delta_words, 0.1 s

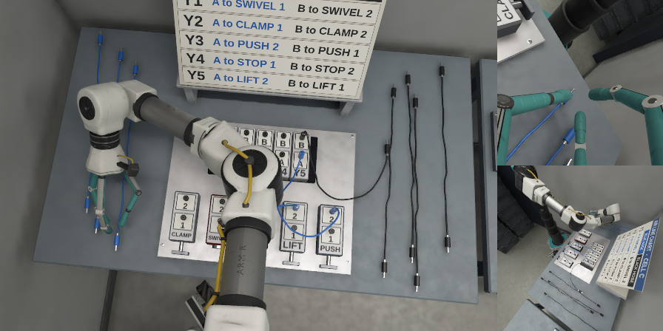R -319 1005 115, -8 66 -75, -90 -37 -24, 26, tips 0 -19 199, 17 9 199, -17 10 199. Base. Camera 1083, -1 97 24, 100 1 0

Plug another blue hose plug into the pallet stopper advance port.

R left 6 down 36 near 16 cw 1 close 1t500499500i500500500m500500500 B500500500
